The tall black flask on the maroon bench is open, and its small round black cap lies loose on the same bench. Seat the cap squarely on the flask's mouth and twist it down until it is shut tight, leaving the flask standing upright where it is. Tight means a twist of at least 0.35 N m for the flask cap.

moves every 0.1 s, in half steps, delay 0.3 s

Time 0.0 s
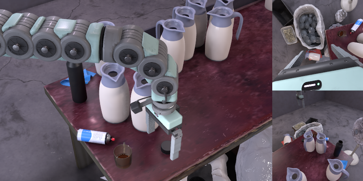C543 R515725426500600500448500585110e462633431

hold
B504501500
B515505500
B530509500
B543513500
B551515500
B555516500
B554516500
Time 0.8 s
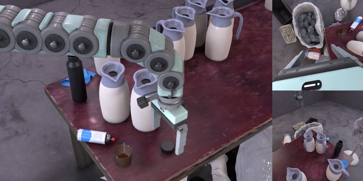C543 R521725433500600500448500585110e467633436

B548514500
B538511500
B525507500
B511503500
hold
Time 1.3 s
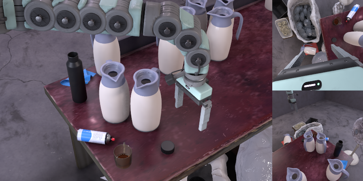C543 R540725455500600500447500585110e487633458

hold
hold
hold
hold
R496502507500492500476
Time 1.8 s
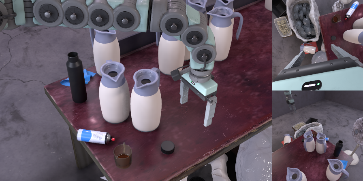C543 R543725458500600500448500585110e491633463

R493502516500484500500
R491504521500480500500
R492504523500478500500
R492506526500474500500
R494506530500472500500
R492506529500470500500
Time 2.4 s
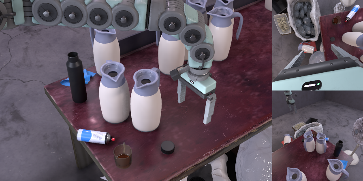C543 R542725461500600500440500580110e490634465

R491504530500468500500
R488506530500468500500
R485508533500466500500
R484508534500464500500
R487506534500464500500
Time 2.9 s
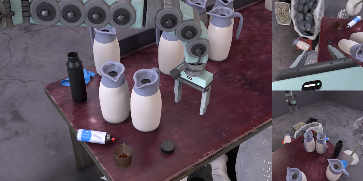C543 R540727468500600500421500561086e488636470

R485506536500464500500
R485508539500462500500
R484510540500462500500
R485510536500462500500
R485510536500464500500
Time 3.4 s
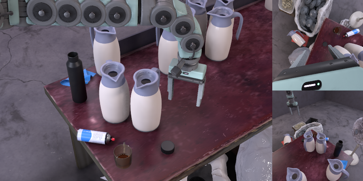C543 R536728477500600500406500533086e484638476

R488506536500464500500
R490504537500464500500
R490506537500464500500
R487510531500466500500
R489510529500468500500
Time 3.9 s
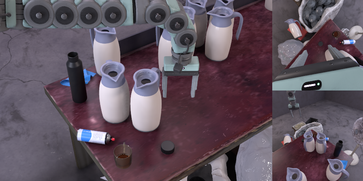C543 R533731487500600500400500499086e480642481

R492506526500470500500
R494504527501472499500e490512507
R489504526500474500500
R488504524500476500500
R491504521501478501500
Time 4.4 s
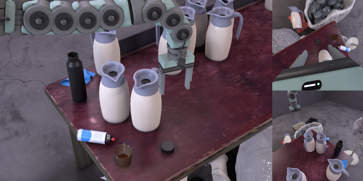C543 R530732495500600500405500468086e478647484

R492504517501482501500
R499500510500490500500
hold
hold
hold
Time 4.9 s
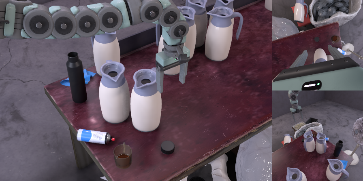C543 R528733501500600500414500449086e476650485

hold
R500504500
R500512500e499510501
R500520500e499520501
R499528501e499528499
R500534500e499532499
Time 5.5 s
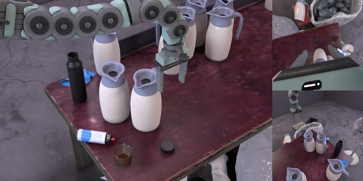C543 R527734502500600500415500448086e476651485

R500542500e500538500
R499548499e500544500
R500544500e499544499
R500542500e499542499
R501540501e500540500
